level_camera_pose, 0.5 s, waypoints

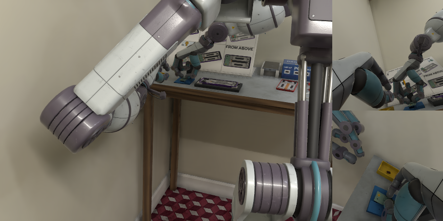R 95 421 1458, -3 100 0, -88 -3 47, 0, tips 24 44 134, 27 71 135, 8 56 81. L 11 366 1350, 44 36 82, 4 91 -42, 0, tips 22 -45 154, 25 -71 155, 9 -55 93. Base. Camera 1254, 1 37 93, 100 -3 0
R524605614497600500412497547000t500500500i500500500m500500500 L503592588544536582504591458000t500500500i500500500m500500500 B500500500

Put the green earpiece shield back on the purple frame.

R524604614t501503499i501497499 L503592588544536582504591458001i500500501m500499500
